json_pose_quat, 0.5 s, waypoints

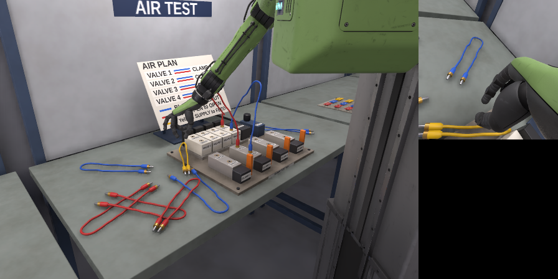R 304 -542 968, 4 13 -99, 97 -25 0, 1, tips 19 32 124, 21 63 125, 6 33 91, -16 123 109. Base. Camera 257 429 1361, -5 -92 -39, -100 5 0
{"arm": {"position": [0.304, -0.542, 0.968], "rotation": [0.039, -0.789, -0.610, -0.055], "gripper": 0.001, "thumb": [0.019, 0.032, 0.124], "index": [0.021, 0.063, 0.125], "middle": [0.006, 0.033, 0.091], "ring": [-0.016, 0.123, 0.109]}, "base": [0.000, 0.000, 0.000]}

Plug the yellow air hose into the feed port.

{"arm": {"position": [0.306, -0.542, 0.913], "rotation": [0.041, -0.789, -0.611, -0.054], "gripper": 0.000, "index": [0.021, 0.064, 0.126], "ring": [-0.017, 0.134, 0.106]}}
